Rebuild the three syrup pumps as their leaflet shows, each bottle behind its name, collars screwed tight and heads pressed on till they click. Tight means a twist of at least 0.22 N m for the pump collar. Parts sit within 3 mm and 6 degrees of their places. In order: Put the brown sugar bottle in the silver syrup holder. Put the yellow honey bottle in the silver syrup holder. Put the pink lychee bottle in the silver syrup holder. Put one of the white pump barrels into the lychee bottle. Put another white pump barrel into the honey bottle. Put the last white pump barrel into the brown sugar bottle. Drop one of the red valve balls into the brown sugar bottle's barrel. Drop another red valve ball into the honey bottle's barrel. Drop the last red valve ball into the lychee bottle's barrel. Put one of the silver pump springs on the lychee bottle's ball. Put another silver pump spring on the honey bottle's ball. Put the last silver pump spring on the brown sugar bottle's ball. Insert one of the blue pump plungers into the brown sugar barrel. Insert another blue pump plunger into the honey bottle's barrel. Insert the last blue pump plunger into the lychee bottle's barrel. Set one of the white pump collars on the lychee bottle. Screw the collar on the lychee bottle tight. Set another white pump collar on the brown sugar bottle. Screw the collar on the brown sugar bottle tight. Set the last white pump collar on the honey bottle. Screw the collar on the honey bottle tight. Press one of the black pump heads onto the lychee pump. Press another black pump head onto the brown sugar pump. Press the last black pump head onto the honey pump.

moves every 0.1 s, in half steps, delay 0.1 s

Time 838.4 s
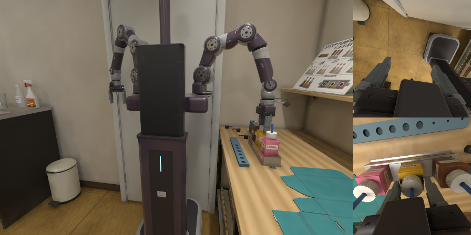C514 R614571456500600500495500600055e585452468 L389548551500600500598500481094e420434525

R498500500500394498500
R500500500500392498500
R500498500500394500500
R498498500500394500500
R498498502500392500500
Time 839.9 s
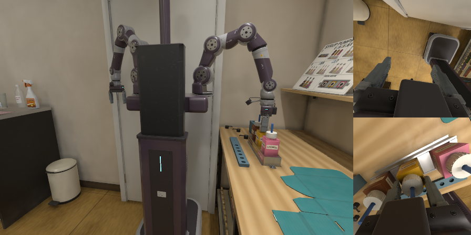C514 R614571455500600500457500410055e585452468 L389548551500600500598500481094e420434525

hold
R498498502500500500482
hold
hold
R500500500
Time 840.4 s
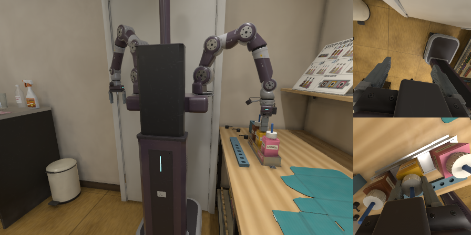C514 R614571456500600500457500410043e585451468 L389548551500600500598500481094e420434525

R500500500500522500500
R500500500500562500492
R500500502500588500500
R500500500500596500500
R500500500500594500500
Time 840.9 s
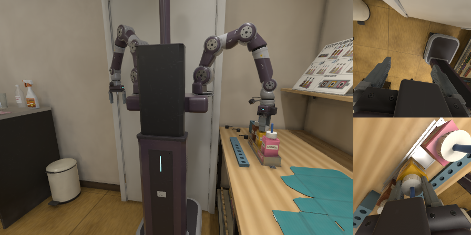C514 R614571456500600500413500450042e585452468 L389548551500600500598500481094e420434525

R498500502500594500500
R498500502500596502500
R498500500500596502500
R498500500500596500500
R498500500500596500500
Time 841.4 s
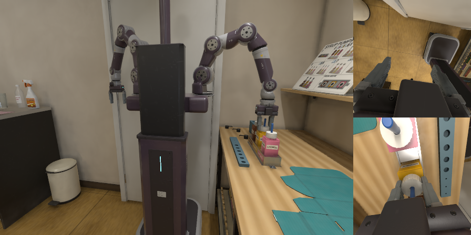C514 R614571456501600500408501539042e585452468 L389548551500600500598500481094e420434525

R496500501500594502500
R496500501500598502500
R496500503500600500504
R496500503500598500492
R496500503502578500500
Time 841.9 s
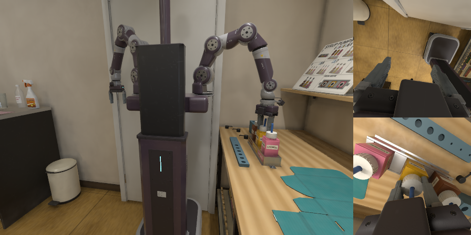C514 R614571455500600500474501597043e585452468 L389548551500600500598500481094e420434525

R496500503502536502500
R496500503500510502500
hold
hold
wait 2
R498500502500516500500
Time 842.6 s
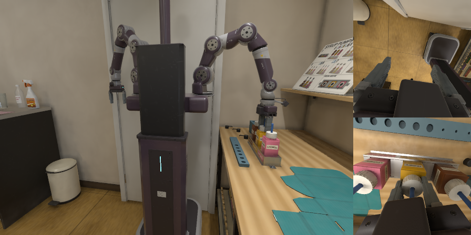C514 R614571455500600500490500599043e585452468 L389548551500600500598500481094e420434525

R498500502500530500500
R498500502502520500500
hold
hold
R498500502500504502514
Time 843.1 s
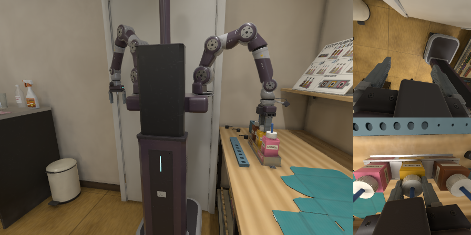C514 R614571455500600500502500600042e585452467 L389548551500600500598500481094e420434525

hold
R500500502500504500500
hold
R500494500
R500476500
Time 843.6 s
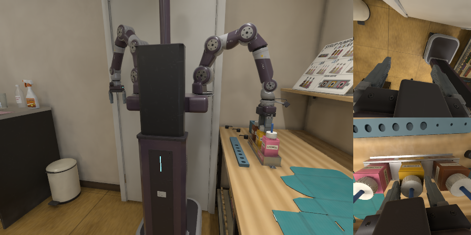C514 R614572456500600500504500600056e585452468 L389548551500600500598500481094e420434525

R500454500500496500500
R504428501500480500500
R510410508500462500500
R519418525500454500500
R523442544500450500490
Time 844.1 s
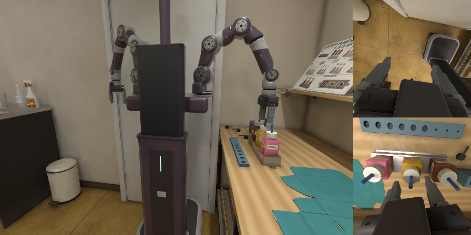C514 R616554457500600500485500599056e577440473 L389548551500600500598500481094e420434525

R522472571500440502500
R519496594500432502500
R514512603502424500500
R509522606502418500500
R504530603502416500500
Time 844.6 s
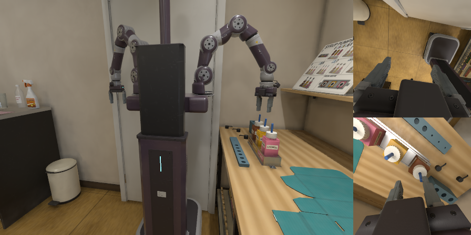C514 R621551479500600499429501571046e578439485 L389548551500600500598500481094e420434525

R502534602502416500500
R499538598502416502500
R496542595502414500500
R496546593504416499500
R496548593504420499500
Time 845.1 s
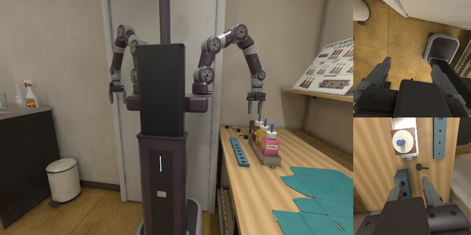C514 R621561506500600499400500498046e585447500 L389548551500600500598500481094e420434525

R494552591502424500500
R489554590502428500500
R489556588502434500500
R488560584502442500500
R487564580504456499500
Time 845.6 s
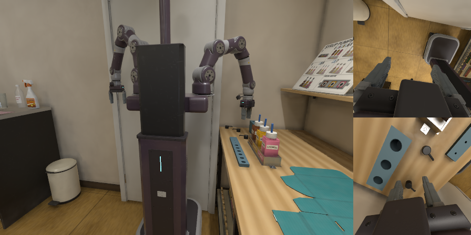C514 R619576531500600499424499436046e589460517 L389548551500600500598500481094e420434525

R488564572504474499500
R491550549502488500500
R495534527
R496516513
R499504504
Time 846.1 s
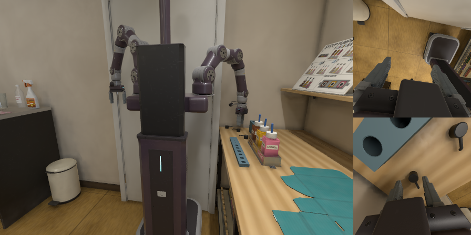C514 R616590545500600499436499423046e591471526 L389548551500600500598500481094e420434525

hold
hold
hold
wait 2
R499500496
hold
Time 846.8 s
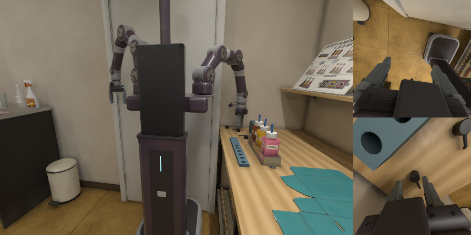C514 R616590545500600500436500423046e591471526 L389548551500600500598500481094e420434525

hold
hold
R493516497500502500500
R489534496500504500500
R491540498
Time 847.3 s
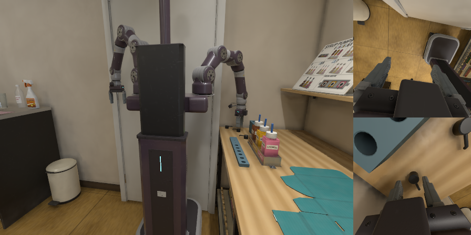C514 R615594545500600500435500424046e591474527 L389548551500600500598500481094e420434525

R498536498
R498528498
R500516498
R500508498
hold
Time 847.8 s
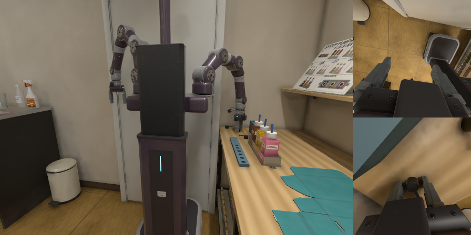C514 R615602544500600500435500424046e593480528 L389548551500600500598500481094e420434525

hold
R498498500500502500464
hold
R500498498
hold
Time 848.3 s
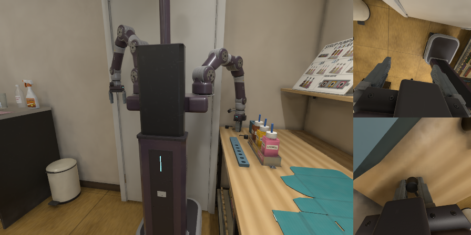C514 R615602545500600500434500425027e593480528 L389548551500600500598500481094e420434525

R500496498
R499486494
R497474486500498500500
R495462464500496500500
R491450443500496500500
R489442427500496500500
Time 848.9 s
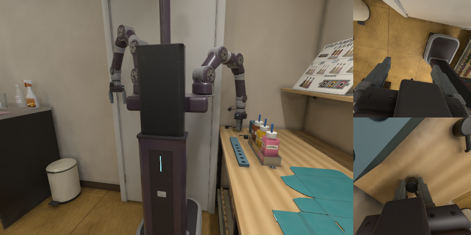C514 R614595539500600500435500424027e592471523 L389548551500600500598500481094e420434525

R490440418498494502500
R488440417498492502500
R486440417498492500500
R485442415498492500500
R486442411498492500500
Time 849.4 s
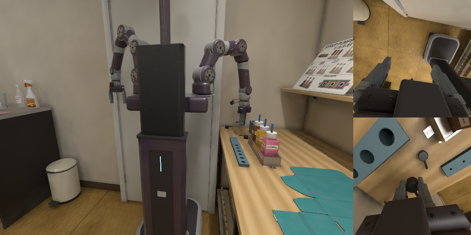C514 R611579517501600501441501420027e587454506 L389548551500600500598500481094e420434525

R490444408498492500500
R492446408498490502500
R492450408496490503500
R494452407496492501500
R495454405496492501500
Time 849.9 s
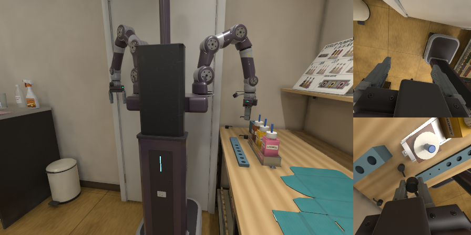C514 R608564492500600501448501415027e578442488 L389548551500600500598500481094e420434525

R495458403498492500500
R497460403498492500500
R497460401496492503500
R499462400496492503500
R501470402496494501500
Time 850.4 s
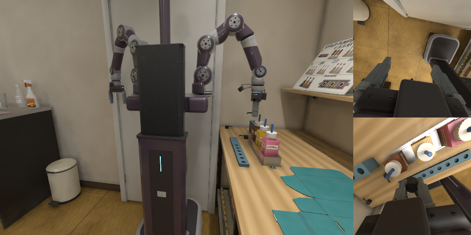C514 R607552466500600501454501411027e571436475 L389548551500600500598500481094e420434525

R504478399
R510486396498498500500
R513496400
R514502405
R513506430
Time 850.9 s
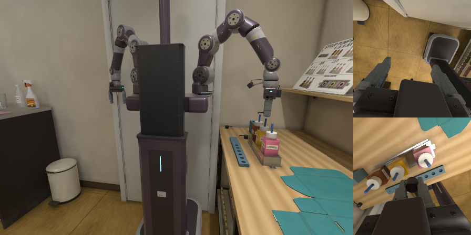C514 R609548439500600501457501410027e572439462 L389548551500600500598500481094e420434525

R509506453
R504504479
hold
hold
hold
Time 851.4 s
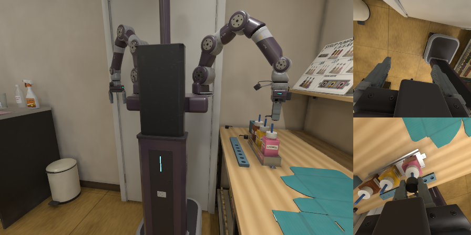C514 R611550430500600500457500410027e574442459 L389548551500600500598500481094e420434525

hold
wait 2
R502498502
hold
R500500502
hold
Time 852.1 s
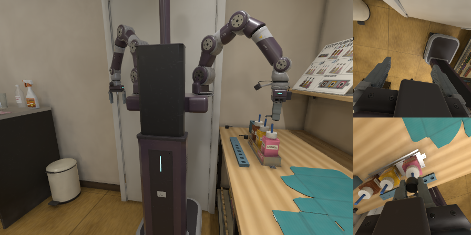C514 R611550430500600500457500410027e574442459 L389548551500600500598500481094e420434525

hold
R493510504
R486520503
R488522502
R495520503
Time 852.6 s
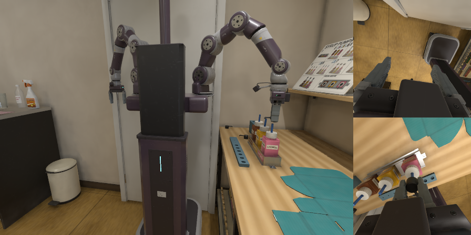C514 R609553430500600500457500410027e574443458 L389548551500600500598500481094e420434525

R498516502
R500514502
hold
hold
hold
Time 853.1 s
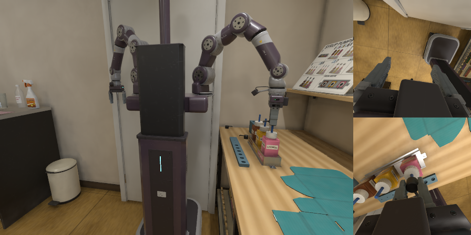C514 R609556430501600500457500410027e575444457 L389548551500600500598500481094e420434525

R498512502
R498518502
R499522504
R499522504
hold
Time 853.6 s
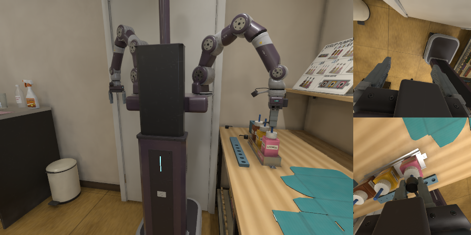C514 R609557430501600500457500410027e576445457 L388548551500600500598500481094e420434525

R499520504
hold
R499520504
R499518504
R499512504
R499504504501500504519
hold
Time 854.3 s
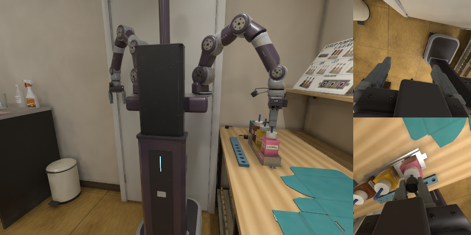C514 R609557431500600500457500410028e576445457 L389548551500600500598500481094e420435525

R500504502
hold
R498492500
R498476502
R499458504
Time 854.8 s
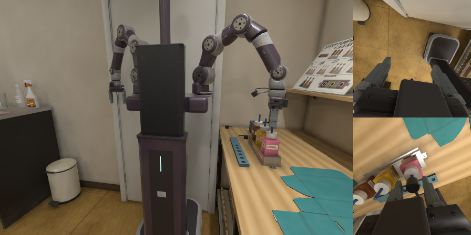C514 R609556431500600500457500410046e575444458 L389548551500600500598500481094e420434525

R499452516502500502500
R498458533503500504500
R494476564504502509500
R494492595507504513500
R491506608509504515500
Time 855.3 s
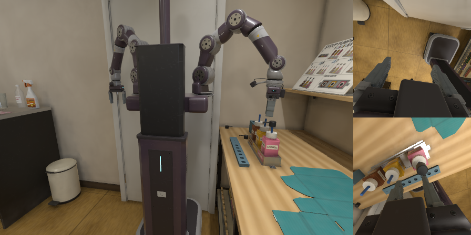C514 R608547447493600503455500411046e572438466 L389548551500600500598500481094e420434525

R488518613509504516500
R489524610512504518500
R495526607512504520500
R497528607512506520500
R497532609514506520500
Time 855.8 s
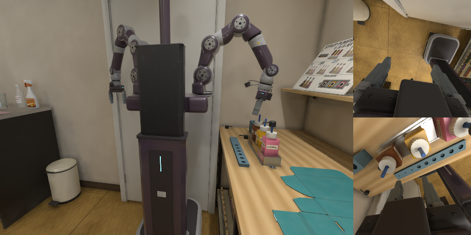C514 R606553474477597511452499412046e581441477 L389548551500600500598500481094e420434525

R495536609514506520500
R494538605514506520500
R494540605514506520500
R496540603514506518500
R498540604513506516500
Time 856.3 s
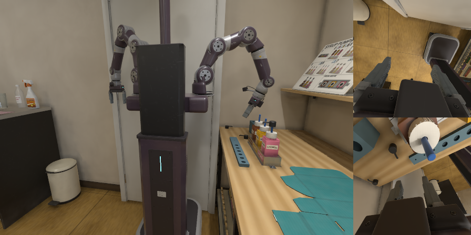C514 R605564503460589523448499415046e594453489 L389548551500600500598500481094e420434525

R502540604513508516500
R504542601513508516500
R501542600513506514500
R501538600513506512500
R502536602510506510500e525554556 Le500502500
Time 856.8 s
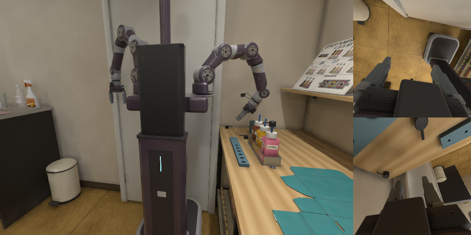C514 R606575531449579533444499417046e603469504 L389548551500600500598500481094e420434525

R500538604507506505500e518550562
R500540602504506501500
R499538596504506499500
R498536590504506497500
R499526567
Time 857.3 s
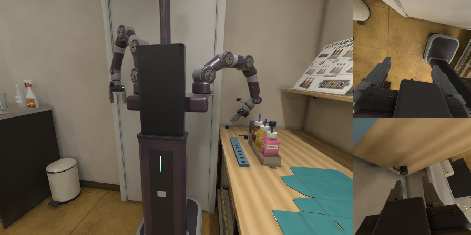C514 R606586559448577538441499419046e604482520 L389548551500600500598500481094e420435525

R499516545502504500500
R500508522
hold
hold
hold
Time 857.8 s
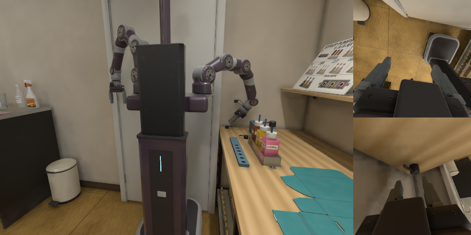C514 R606588565448576539440500420046e603486524 L389548551500600500598500481094e420435525

hold
hold
hold
R497498496
hold
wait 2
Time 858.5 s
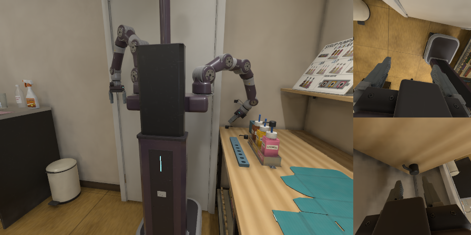C514 R605588565449576539439500420046e603486524 L389548551500600500598500481094e420435525

R490510502500494500500
R480522504500490500500
R475530505500490498500
R475536507500492498500
R479532508
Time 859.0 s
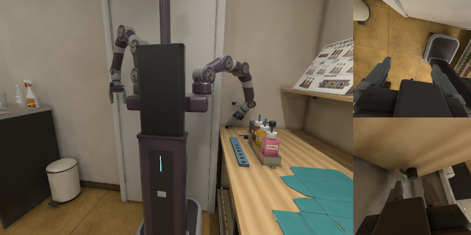C514 R601595566446577535445500416046e602491527 L389548551500600500598500481094e420435525

R485526509
R491518506
R495510503
R496504501
hold
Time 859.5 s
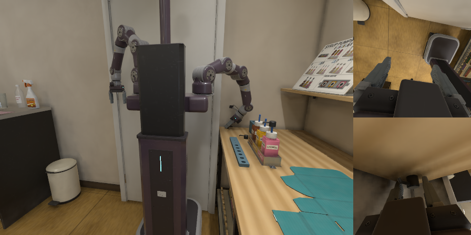C514 R598600568446577535446500416046e601495529 L389548551500600500598500481094e420435525

hold
R500498498500500500464
hold
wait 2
R500496498
R501486494
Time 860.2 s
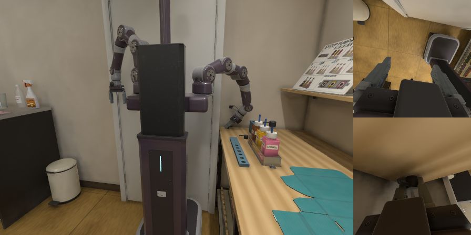C514 R598600568446577535446500416027e601495529 L389548551500600500598500481094e420435525

R504474487500504500500
R509462465500512500500
R515452442500518500500
R520444427500526502500
R521440420500532502500
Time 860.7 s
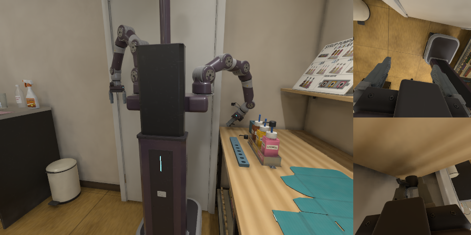C514 R601591559451577541436501423027e603482519 L389548551500600500598500481094e420435525

R521444422500534502500
R522448426498534502500
R524450428498534500500
R523452430498534500500
R521450433500536502500
